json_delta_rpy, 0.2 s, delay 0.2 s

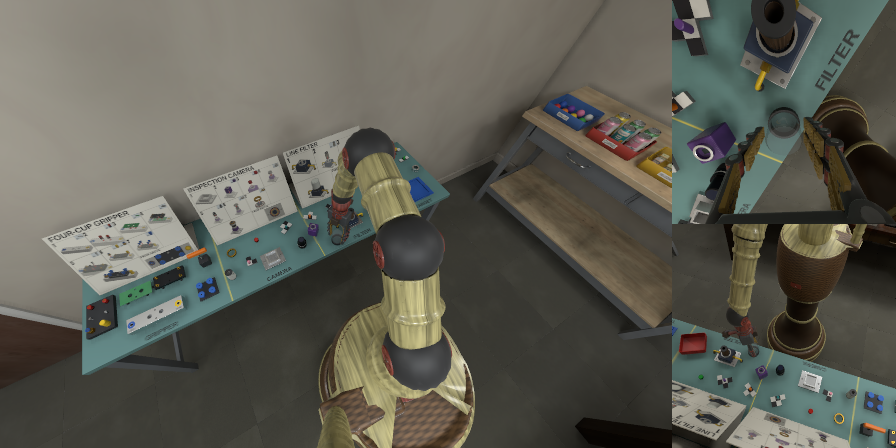R 588 -42 51, -7 9 -99, -78 -62 0, 64. Camera 47 166 1062, 50 -19 -84, -35 -94 0

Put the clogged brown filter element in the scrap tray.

{"arm": {"position": {"x": 10.0, "y": -11.5, "z": 33.6}, "rotation": {"roll": -1.3, "pitch": -1.5, "yaw": -3.9}, "grip": 0.40}}
